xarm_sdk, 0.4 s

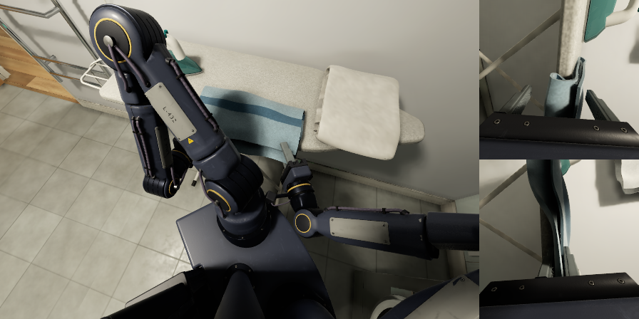R 251 254 892, 27 96 -7, 5 6 100, 14. L 57 446 870, 71 66 -26, 18 18 97, 95. Camera -1 57 1404, 20 39 -90, 89 -46 0
right.set_servo_cartesian([250.9, 253.9, 892.1, 94.0, -2.1, 164.0])
right.set_gripper_position(106)
left.set_servo_cartesian([56.7, 445.6, 870.3, 104.9, 0.2, 133.2])
left.set_gripper_position(738)

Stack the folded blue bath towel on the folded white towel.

right.set_servo_cartesian([250.8, 253.9, 891.7, 94.1, -2.1, 164.1])
right.set_gripper_position(84)
left.set_servo_cartesian([60.1, 449.3, 871.8, 105.1, 0.4, 133.2])
left.set_gripper_position(739)
